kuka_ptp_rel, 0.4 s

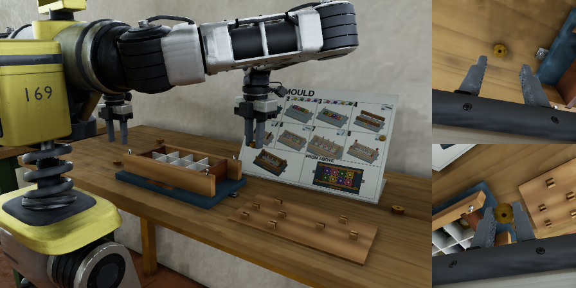R joints 104 50 -112 110 94 -77 71, 420 -213 981, 1 -1 -100, -24 -97 0, 25. L joints 95 67 -112 125 -98 75 -116, 346 263 930, 1 0 -100, 10 -100 0, 48. Torso joints 459. Base. Camera -335 -616 1233, 78 55 -29, 57 -82 0

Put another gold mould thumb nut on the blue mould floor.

R: PTP_REL {A1 -2.41, A2 -10.01, A3 2.62, A4 -3.69, A5 0.77, A6 0.32, A7 7.48}
R: GRIP(0.0)
L: PTP_REL {A1 -2.26, A2 -0.11, A3 -1.11, A4 -1.03, A5 -2.22, A6 -1.93, A7 -0.80}
